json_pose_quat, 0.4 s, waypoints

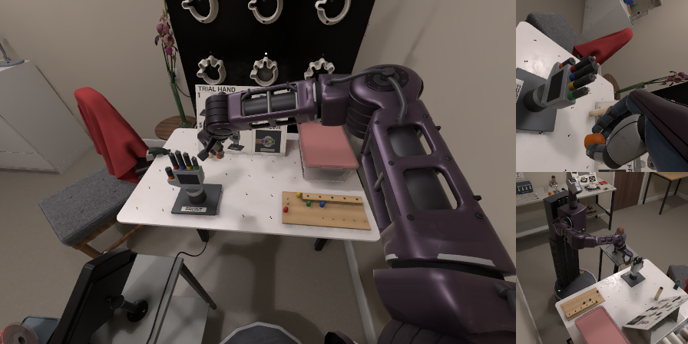R 577 -8 249, 18 -24 -95, 79 61 0, 14, tips 12 24 104, 18 49 106, 3 51 105, -10 44 102, -23 46 92. Base. Head -14 46. Camera 130 -21 613, 68 -16 -72, -24 -97 0
{"arm": {"position": [0.577, -0.008, 0.249], "rotation": [0.135, 0.438, 0.886, -0.068], "gripper": 0.014, "thumb": [0.012, 0.024, 0.104], "index": [0.018, 0.049, 0.106], "middle": [0.003, 0.051, 0.105], "ring": [-0.010, 0.044, 0.102], "little": [-0.023, 0.046, 0.092]}, "base": [0.000, 0.000, 0.000], "head": [-0.239, 0.800]}

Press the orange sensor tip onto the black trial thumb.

{"arm": {"position": [0.620, 0.126, 0.285], "rotation": [0.134, 0.460, 0.875, -0.071], "gripper": 0.001, "thumb": [0.013, 0.031, 0.102], "index": [0.017, 0.044, 0.104], "middle": [0.003, 0.050, 0.104]}}
